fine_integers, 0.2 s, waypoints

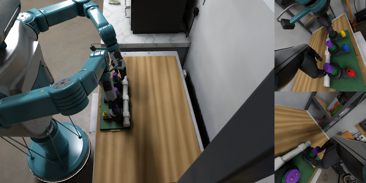R 463 -83 128, -1 0 -100, 24 -97 0, 22, tips 15 22 125, 14 75 126, 7 44 74. L 498 91 128, 0 0 -100, -58 81 0, 21, tips 10 -21 124, 15 -71 125, 6 -43 74. Base. Camera 526 -588 900, 6 60 -80, 100 -6 3
46326,-8342,12807,31152,3860,-195,2183,1454,2249,12456,1356,7503,12599,664,4360,7392,49848,9095,12839,-9587,29870,8,2107,1013,-2089,12406,1522,-7083,12516,613,-4310,7402,0,0,0

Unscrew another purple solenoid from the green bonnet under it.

47978,-9932,12890,31179,3935,-91,1902,1426,2250,12465,1616,6802,12458,584,4296,7254,47828,10127,12831,-9602,29875,-92,1956,1798,-2345,12389,1509,-7107,12518,606,-4310,7413,-44,43,1
